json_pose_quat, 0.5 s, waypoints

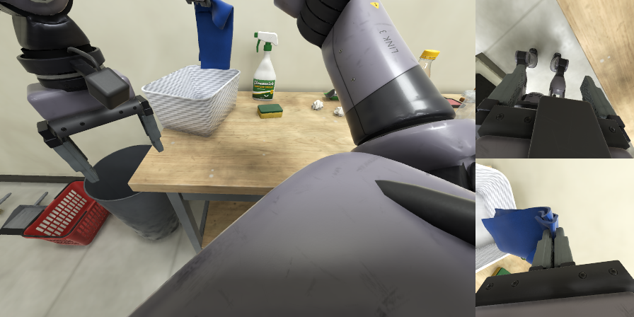R 654 -432 362, 63 -66 -40, 20 -36 91, 8. L 399 -61 162, 0 0 -100, 0 -100 0, 94. Camera 119 -57 351, 53 -50 -68, -68 -73 0
{"right": {"position": [0.654, -0.432, 0.362], "rotation": [0.497, 0.791, 0.272, 0.229], "gripper": 0.008}, "left": {"position": [0.399, -0.061, 0.162], "rotation": [0.000, -1.000, 0.000, -0.001], "gripper": 0.094}}

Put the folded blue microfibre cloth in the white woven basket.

{"right": {"position": [0.710, -0.446, 0.360], "rotation": [0.529, 0.770, 0.265, 0.238], "gripper": 0.004}, "left": {"position": [0.399, -0.060, 0.162], "rotation": [-0.001, -1.000, 0.000, 0.000]}}
